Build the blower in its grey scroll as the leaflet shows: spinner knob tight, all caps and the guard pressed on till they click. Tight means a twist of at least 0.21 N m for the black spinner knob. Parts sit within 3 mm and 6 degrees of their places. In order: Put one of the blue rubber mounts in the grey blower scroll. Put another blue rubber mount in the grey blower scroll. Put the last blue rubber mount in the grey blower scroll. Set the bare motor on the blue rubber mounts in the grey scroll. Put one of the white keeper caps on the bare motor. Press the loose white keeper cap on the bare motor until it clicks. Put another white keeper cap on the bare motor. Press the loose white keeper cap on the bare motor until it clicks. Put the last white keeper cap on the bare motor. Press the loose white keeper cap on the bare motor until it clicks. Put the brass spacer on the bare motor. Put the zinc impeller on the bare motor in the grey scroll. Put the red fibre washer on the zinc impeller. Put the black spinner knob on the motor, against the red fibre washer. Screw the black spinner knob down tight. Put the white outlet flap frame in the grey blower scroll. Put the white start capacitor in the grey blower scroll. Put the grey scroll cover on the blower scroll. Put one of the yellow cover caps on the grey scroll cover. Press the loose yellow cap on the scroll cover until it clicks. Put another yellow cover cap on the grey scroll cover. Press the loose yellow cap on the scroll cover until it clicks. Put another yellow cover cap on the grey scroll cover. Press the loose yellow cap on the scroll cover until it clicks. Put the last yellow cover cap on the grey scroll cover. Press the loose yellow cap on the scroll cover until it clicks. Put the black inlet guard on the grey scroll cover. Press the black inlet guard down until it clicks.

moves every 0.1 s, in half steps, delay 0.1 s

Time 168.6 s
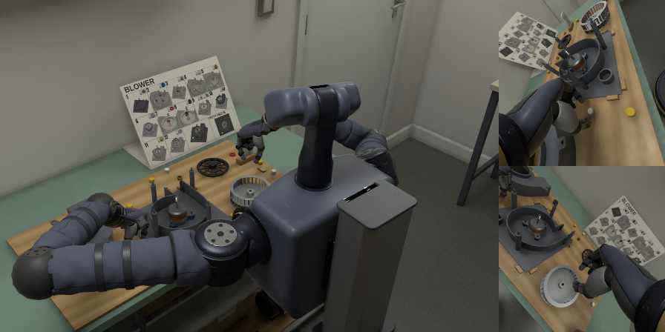C535 R502717574500600500411500546014t515527624i516567626m506544574r490541566l479539560e593707581 L426749514500600500462500407014t516474623i516433624m506456573r490460565l479460559e406678417

L502532500t500500501i500501500m500500501r500500501
L500528500t501485496i502516495m500500498r500500498l500499498
L500516500t500499500i499500500m500499500r499500500l500500501
Li499496502m500500501l500500501
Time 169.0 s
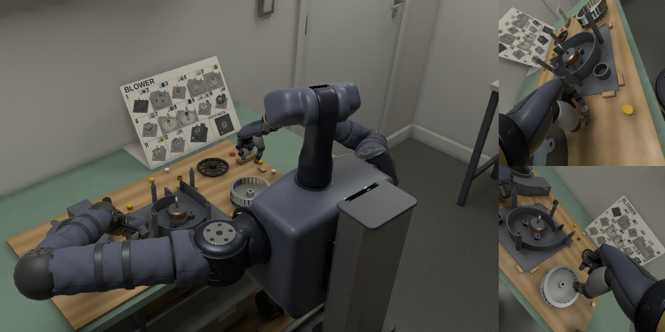C535 R502717574500600500411500546014t515527624i516567626m506544574r490541566l479539560e593707581 L426756514500600500462500407004t516467623i516440623m506457573r490460565l479461558e406680419

Lt499507502i499492503r500500501
Li500497501
Lt500496500i500505500
Lt500493500i500507500
L500502502i500508500
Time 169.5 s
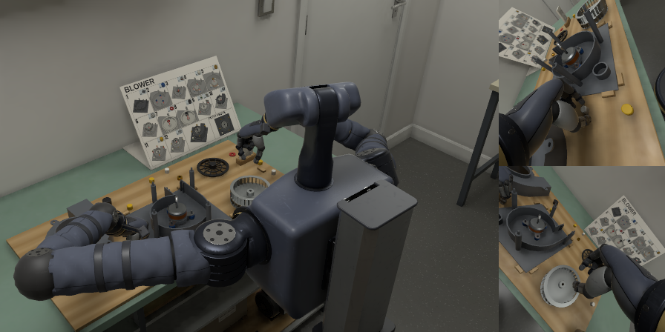C535 R502717574500600500411500546014t515527624i516567626m506544574r490541566l479539560e593707581 L426756514500600500462500407013t515473625i515433626m506457575r490460566l478461560e406680419

Lt500497500i500503499
Lt500495499i501507498m500500499r500500499l500500499
Lt500497499i500502499r499500500l501500500
hold
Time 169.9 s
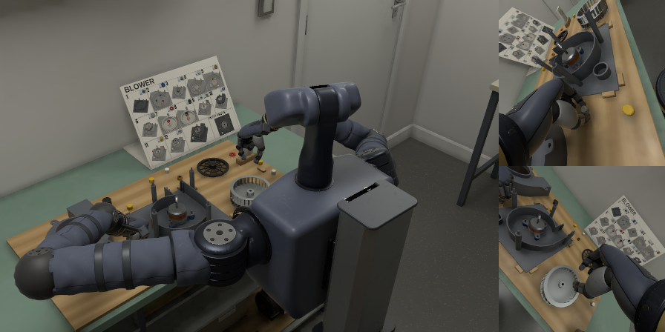C535 R502717574500600500411500546014t515527624i516567626m506544574r490541566l479539560e593707581 L426756514500600500462500407004t515468625i516440626m506457575r490460566l478461559e406680419

Lt501494498i501505498m500500499r500500499l500500499
Lt501491497i502509497m500500497r501500497l500500497
Ll501500497
Lm500500497r500500497l501499497
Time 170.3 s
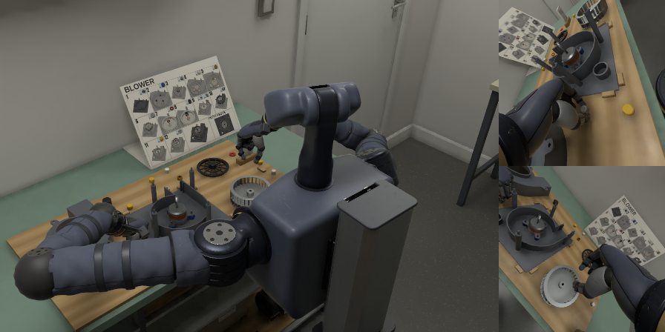C535 R502717574500600500411500546014t515527624i516567626m506544574r490541566l479539560e593707581 L426756514500600500462500407003t515466624i516441625m506456572r490460564l479461557e406680419

L500490498m500500497r500500497l501499498
L500470498m500500497l500500498
L501444502m500500497r500500497l500500498
L504424507
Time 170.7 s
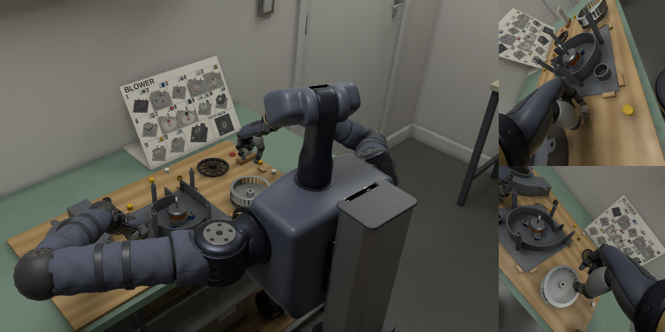C535 R502717574500600500411500546014t515527624i516567626m506544574r490541566l479539560e593707581 L426752514500600500462500407003t515466624i516441625m507456569r490460561l479460555e406679417

L508412518500504500500m500500497r500499497l500499498e500470508
L511410532500512500500e497466528
L515418547498520500500e494472550
L522432561498528500500t501493498m500499497r499499498l500499499e493476570
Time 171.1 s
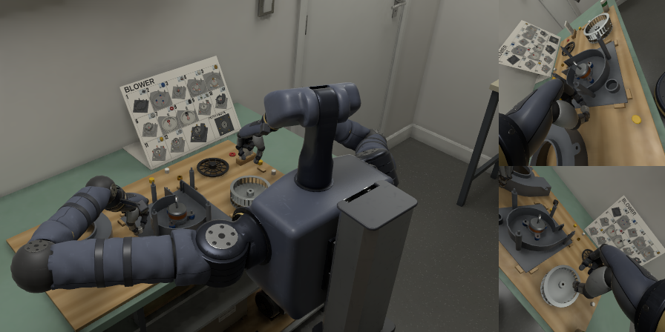C535 R502717574500600500411500546014t515527624i516567626m506544574r490541566l479539560e592707581 L428736518499600500459500409003t515466624i516441625m507456566r490459558l479460553e406674420

L527450575500532500500e496476592
L531468584500534500500
L532490588500534500500
L530514588500534500500r500498499l500499499
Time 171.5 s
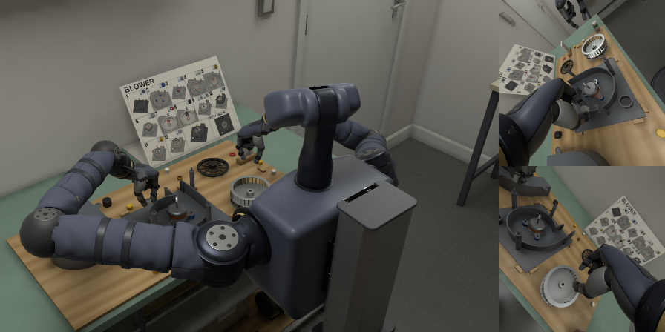C535 R502717574500600500411500546014t515527624i516567626m506544574r490541566l479539560e592707581 L433724533499600500439499421003t515466624i516441625m507455563r490458556l478459552e405669438

L527534583500534500500
L526550577500534500500
L521562563502528500500e527538583
L512572542502516500500e519538554
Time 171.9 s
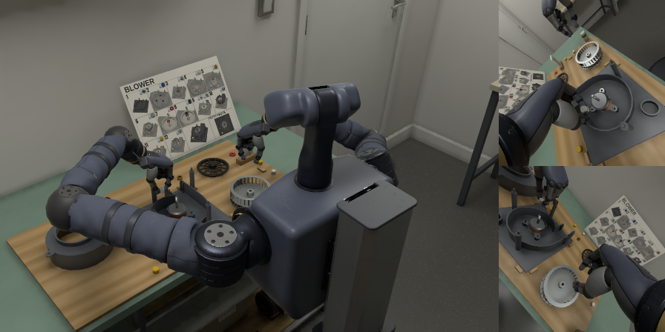C535 R502717574500600500411500546014t515527624i516567626m506544574r490541566l479539560e592707581 L440730552500600499420499439003t515466624i516441625m507455563r490457556l478458551e409675462

L505568522502506500500e513536530
L500552508e506528516
L498532501
L500514500
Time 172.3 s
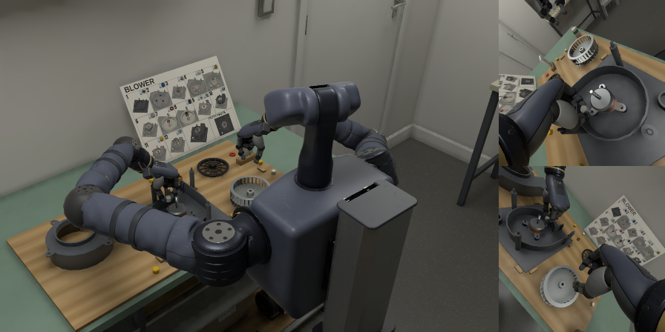C535 R502717574500600500411500546014t515527624i516567626m506544574r490541566l479539560e592707581 L441744558500600500416500446003t515466624i516441625m507455563r490457556l478458551e413683471

hold
hold
hold
L500502498
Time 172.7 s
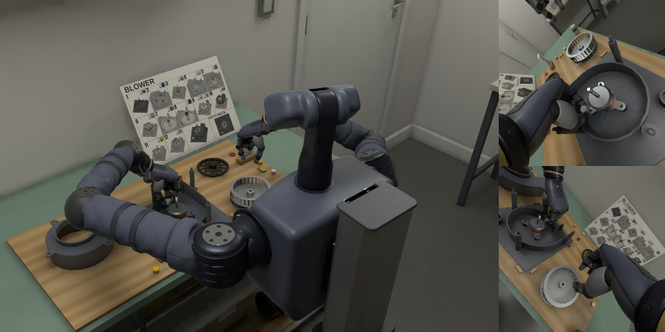C535 R502717574500600500411500546014t515527624i516567626m506544574r490541566l479539560e592708581 L441746558500600500416500446003t515466624i516441625m507455563r490457556l478458551e413684471

L502508499
L502510499
L502510500
L502510500
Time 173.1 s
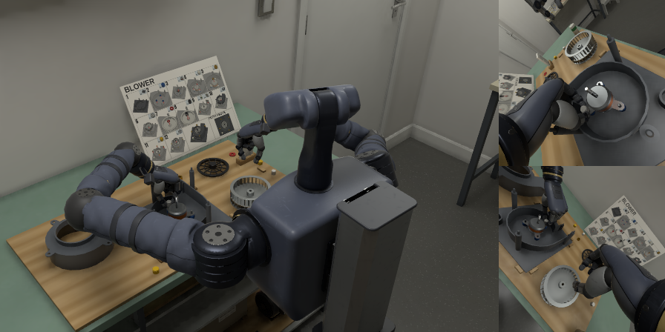C535 R502717574500600500411500546014t515527624i516567626m506544574r490541566l479539560e592708581 L442748558500600500416500446003t515466624i516441625m507455563r490457556l478458551e413685471

L500512500
L500512500
L500510500
hold
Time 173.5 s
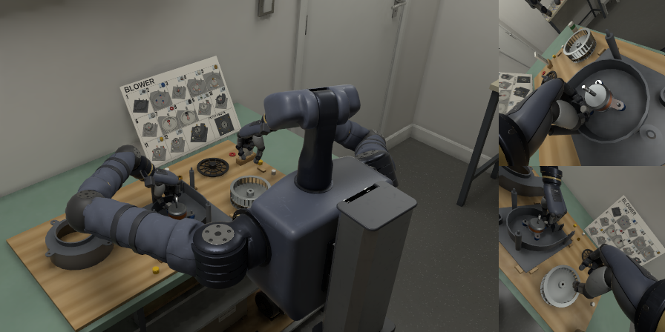C535 R502717574500600500411500546014t515527624i516567626m506544574r490541566l479539560e592708581 L442750558500600500416500446003t515466624i516441625m507455563r490457556l478458551e413686471

hold
L500498500t501494499i500507498
Lt500497499i500503499
L500498500t500501500i500499500
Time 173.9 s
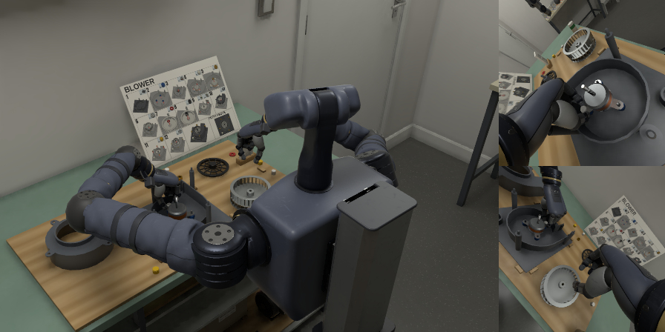C535 R502717574500600500411500546014t515527624i516567626m506544574r490541566l479539560e592708581 L442750558500600500416500446004t516467624i516441625m507455563r490457556l478458551e413686471

L500496500t500502500i501498500
L500488500t500503500i500497500
L502482500t500504500i500496500
L502482500t500503500m500500502r500501501l500501501
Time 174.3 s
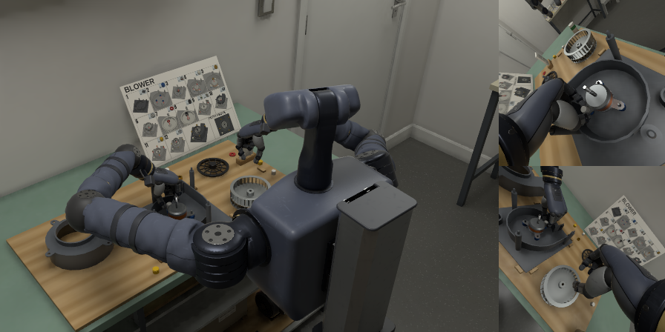C535 R502717574500600500411500546014t515527624i516567626m506544574r490541566l479539560e592708581 L442749558500600500416500446008t515469624i516438625m507455563r490457556l478458551e413686471

L500484500t500502500i499497500r500501502l501503503
Lt500501500m500502507r500502506l500501503
L500496500t500501500m500502508r500501504l501502505
Lm500501506r500501506l500500504
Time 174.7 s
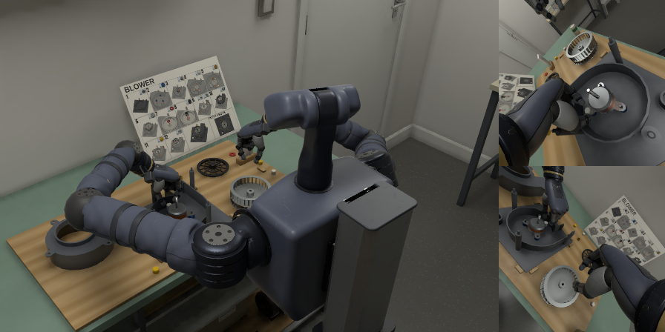C535 R502717574500600500411500546014t515527624i516567626m506544574r490541566l479539560e592708581 L442746558500600500416500446011t515472624i515434625m507457567r490459560l478460554e413684470

Lm500499504r500501505
Lt500497500i500504500m499499503r500501505l501501504
L500502498t500496500i500505500l501501503
Lr500500501
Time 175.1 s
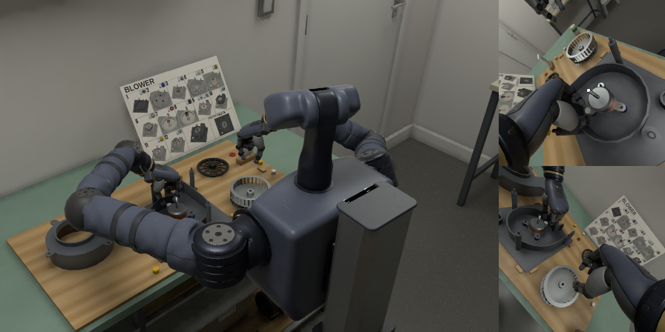C535 R502717574500600500411500546014t515527624i516567626m506544574r490541566l479539560e592708581 L442746558500600500416500446008t515470624i515437625m506457574r490460566l479461559e413684470

L500504500t500497500i501505500
L500504500t500497500i501505500
L500506500i500505500
L500508500t500497500i500505500
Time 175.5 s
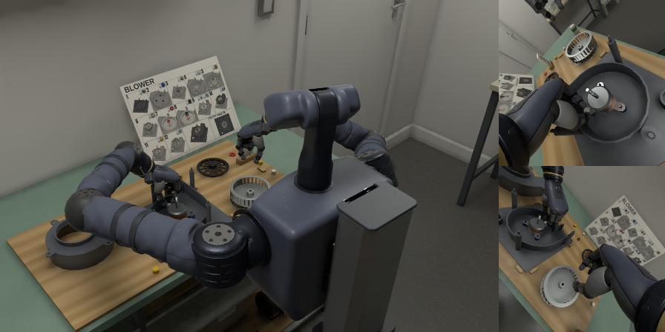C535 R502717574500600500411500546014t515527624i516567626m506544574r490541566l479539560e592708581 L442747558500600500416500446002t515466624i516443626m506456574r490460566l479461560e413685470

L500510500t499497500i500505500
L500510500t500496500i500500499
L500512498t500494498i501508497m500500499r500500499l500500499
L499514498i501507497m501500498r500500498l500500498e501498504
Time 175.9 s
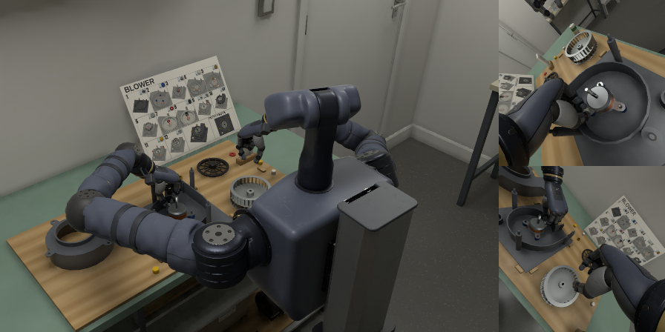C535 R502717574500600500411500546014t515527624i516567626m506544574r490541566l479539560e592708581 L442748558500600501416500446000t515465624i516445625m506456574r490460566l479461559e413686471

Lt501494498m501500497r500500497
Ll500499498
hold
hold
R500480502 L499488498t500497499i500503499
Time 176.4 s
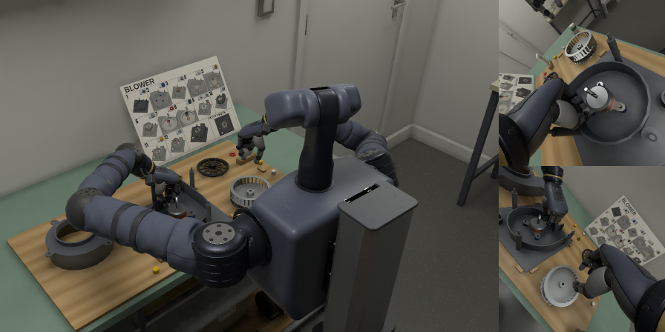C535 R502717574500600500411500546014t515527624i516567626m506544574r490541566l479539560e592708581 L442748558500600501416500446000t515465624i516445625m507456571r490460563l478460557e413685471

R500464506500502500500 L497464495t500501500i500501500l500501501
R508468516500510500500 L487438478t500504501i499494501m500500501r500500501
R517484529500518500500 L476426457t500511501i499487501m500500502r500500502
R526510544500526500500 L460434436t500508500i499488500l501500502e475464434
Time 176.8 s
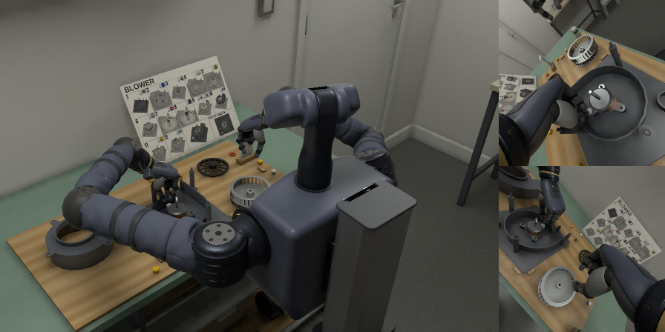C535 R503711577500600500413500550014t515527624i516567626m506544574r490541566l479539560e592705582 L440739555499600500416500446001t515466624i516444625m507456572r490460564l478461558e410679465

R528532552500532500500 L451450422t500505500i499492500m499500502e476470424
R531546557500534500500 L445460414r500500501e478480414
R533550558500534500500 L444464412
R533548558500534500500 L446462412
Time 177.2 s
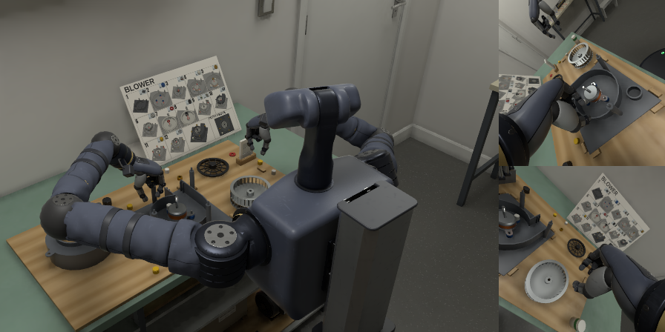C535 R509717587500600499425500567014t515527624i516567626m506544574r490541566l479539560e599706580 L431729540499600500416500445012t515472624i515434625m506456574r490460565l479461559e406675451

R533546560500534498500 L448462413
R532546562502534499500 L445460416e499490423
R531546559502534500500 L444460418e502486433
R531548557502534500500 L445462416
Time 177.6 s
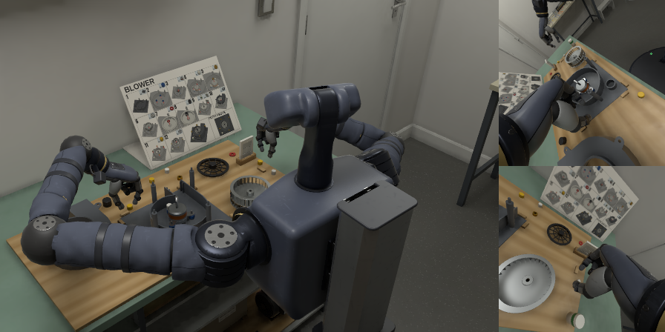C535 R517729601500600500448500585014t515527624i516567626m506544574r490541566l479539560e607708576 L417719519499600501416500445012t515472624i515434625m506456574r490460566l479461559e405673429

R530550555500534500500 L445464416
R524558545500526500500 L444474418
R517564533500518500500 L449490423
R510558519 L469514451
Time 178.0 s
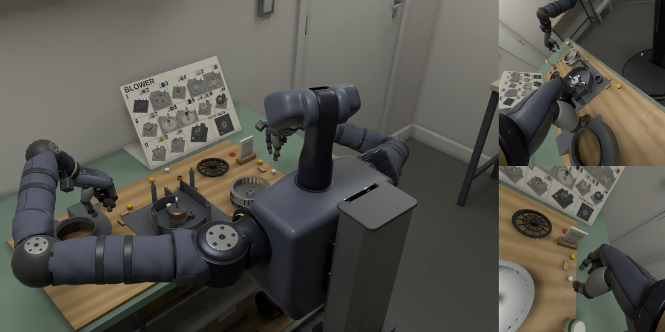C535 R523741612500600499467501594014t515527624i516567626m506544574r490541566l479539560e609711573 L406713501499600501416500445012t515472624i515434625m506456574r490460566l479461559e407674415

R504544509 L486530480
R501524504 L497524495
L500510500
hold
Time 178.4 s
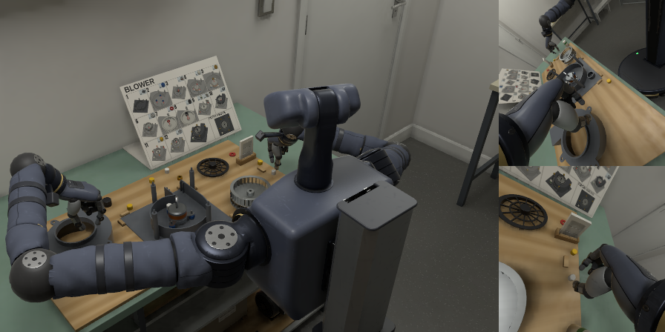C535 R523748614500600499469501595014t515527624i516567626m506544574r490541566l479539560e609713572 L403717497500600500416500446012t515472624i515434625m506456574r490460566l479461559e407676413

hold
R499516498
R498532500
R500536500
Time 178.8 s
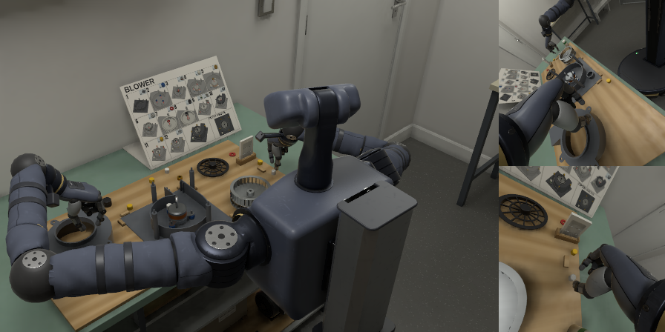C535 R523750614500600500469500595014t515527624i516567626m506544574r490541566l479539560e609713572 L403717497500600500416500446012t515472624i515434625m506456574r490460566l479461559e407676413

R500530498502500500500
R500518498
hold
hold
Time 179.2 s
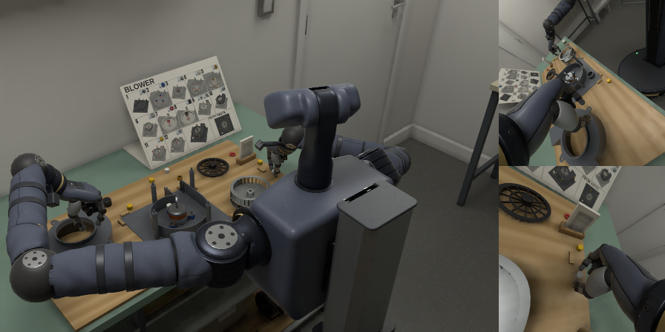C535 R523756614500600500469500595014t515527624i516567626m506544574r490541566l479539560e610715571 L403717497500600500416500446012t515472624i515434625m506456574r490460566l479461559e407676413

Rt500504500i500495500
Rt500505500i500494500
Ri500494500
Rt500504500i500495500
Rt500502500i500498499
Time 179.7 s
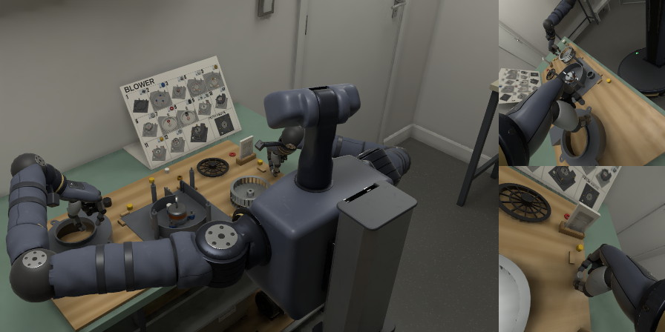C535 R523756614500600500469500595007t515531624i516561626m506544574r490541566l479539560e610715571 L403717497500600500416500446012t515472624i515434625m506456574r490460566l479461559e407676414

Rt501504499i501494498m500500499r500500499l500500499
Rt501508498i502490497m500500497r500500497l501500497
Ri501491498
Rt501508498m500500497r500500497l501501497
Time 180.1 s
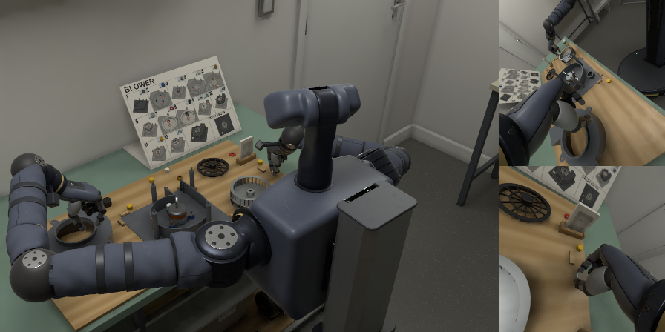C535 R523756614500600500469500595005t515532624i516559625m506544573r490541565l479539559e610715571 L403717497500600500416500446012t515472624i515434625m506456574r490460566l479461559e407676414

Rt501509498m500500497r500500497l501501497
Rt501509497m500500497r500500497
Rm500500497r500500497l500500498
Rm500500497r500500497l500500498
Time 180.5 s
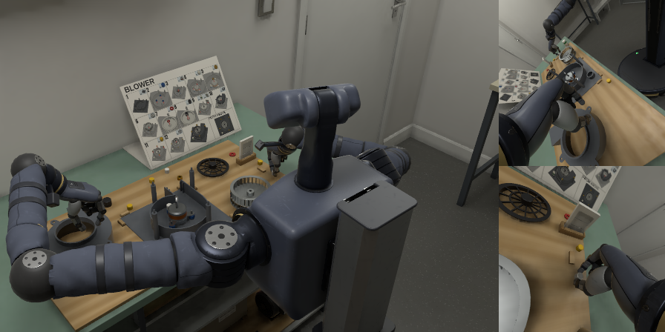C535 R523756614500600500469500595004t515533624i516559626m506544569r490540561l479540555e610715571 L403717497500600500416500446012t515472624i515434625m506456574r490460566l479461559e407676414

hold
Rt501508498m500500497r500501497l500501498
R500496500
R500478498e499486506
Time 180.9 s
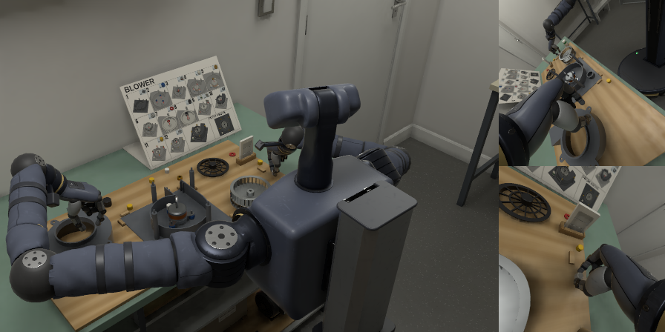C535 R523756614500600500469500595004t515533624i516559626m506544566r490541558l479540553e610715571 L403717497500600500416500446012t515472624i515434625m506456574r490460566l479461559e407676414

R496456493m500501498r499501499l500501499
R475440477500502500500
R453436457
R436448443500502498500m500500499r500501499
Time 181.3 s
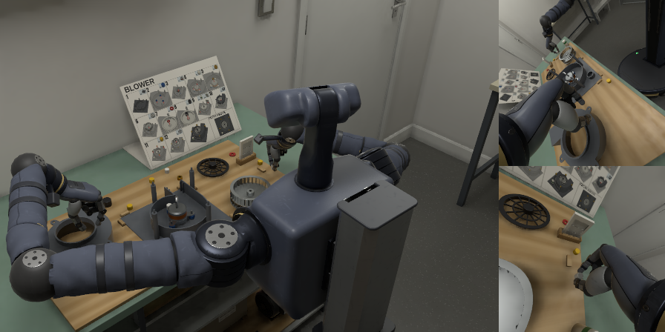C535 R521748612499600500470499595004t515533624i516559626m507545564r490542557l478541551e608713573 L403717497500600500416500446012t515472624i515434625m506456574r490460566l479461559e407675414

R426466432499502498500
R422476425498504500500
R420478424e398516512
R420480424500502500500e396510505
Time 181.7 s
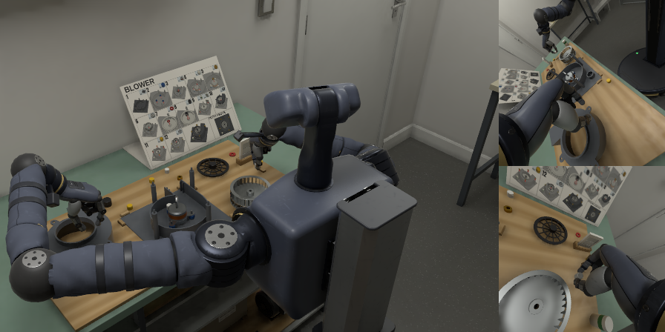C535 R506739598500600500472500596004t515533624i516559626m507545563r490543556l478541551e589718577 L403717497500600500416500446012t515472624i515434625m506456574r490460566l479461559e407675413

R422484425500502500500e394510496
R424488425500504500500e398500495
R424494425e404472503
R422498423500502500500e409448508
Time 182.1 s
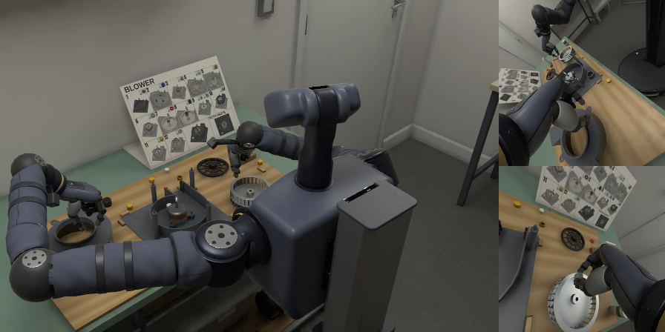C535 R489736581500600500474500597004t515533624i516559626m507545563r490543556l478541551e567720577 L403718497500600500416500446012t515472624i515434625m506456574r490460566l479461559e407675413

R424504423498504500500e408440504
R424506425e406452489
R421510427500502500500e406458479
R427522430500502500500e416458475
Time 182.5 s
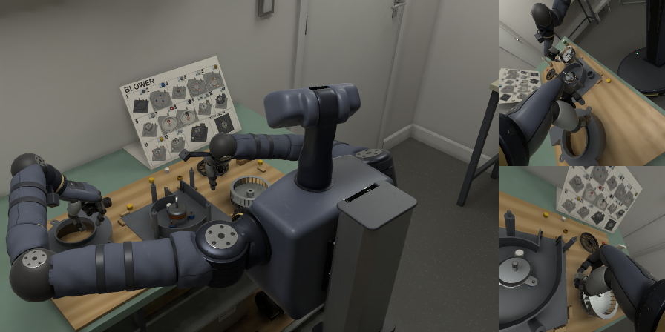C535 R470736563501600500477500597004t515533624i516559626m507545563r490543556l478541551e541706575 L403717497500600500416500446012t515472624i515434625m506456574r490460566l479461559e407675413

R439534439e432458477
R464542464e462472486
R487542486e488486497
R500526498e500494502
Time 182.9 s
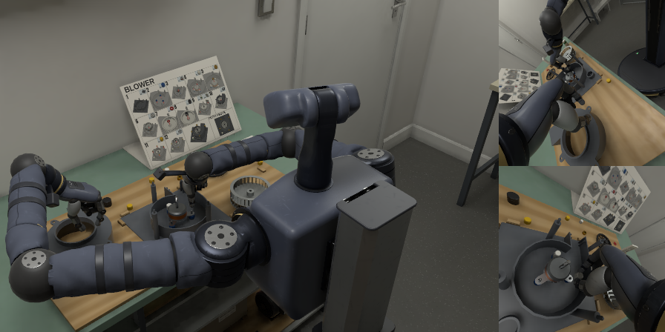C535 R459744552501600501478500597004t515533624i516559626m507545563r490543556l478541551e531700572 L403718497500600500416500446012t515472624i515434625m506456574r490460566l479461559e407675413

hold
hold
hold
R500500502
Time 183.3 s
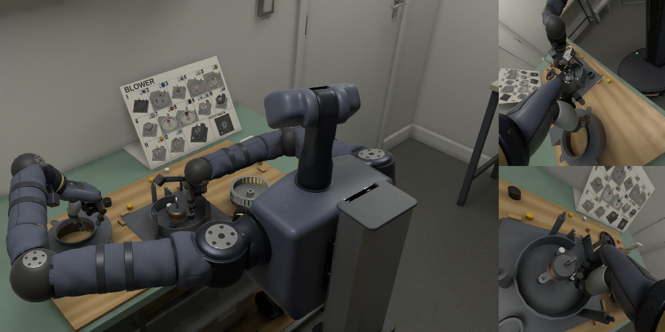C535 R459746552500600500477500597004t515533624i516559626m507545563r490543556l478541551e532700572 L403717497500600500416500446012t515472624i515434625m506456574r490460566l479461559e407675414

R499504504e500498500
R499508504e500490502
R500510502e501486504
R500510502e498488501
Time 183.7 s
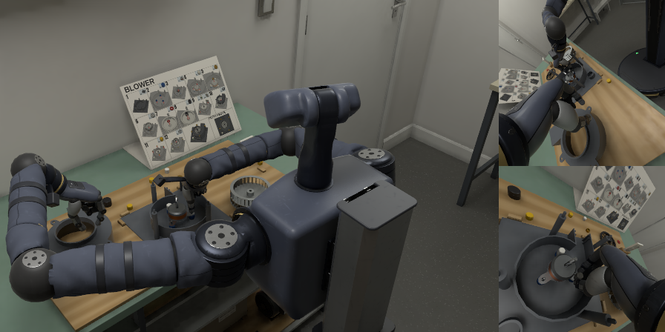C535 R459747553500600500478500597004t515533624i516559626m507545563r490543556l478541551e532699572 L403717497500600500416500446012t515472624i515434625m506456574r490460566l479461559e407675414

R501510502e501494502
R500512500
R500508500
hold
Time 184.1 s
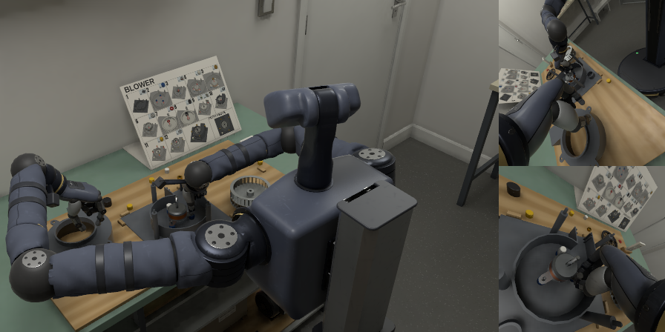C535 R459750553500600500477500597004t515533624i516559626m507545563r490543556l478541551e532698573 L403717497500600500416500446012t515472624i515434625m506456574r490460566l479461559e407675413

hold
R500500500500502500500t501505499i501495499
R500498500t500501500i500499500
R500496500t500499500i500501500
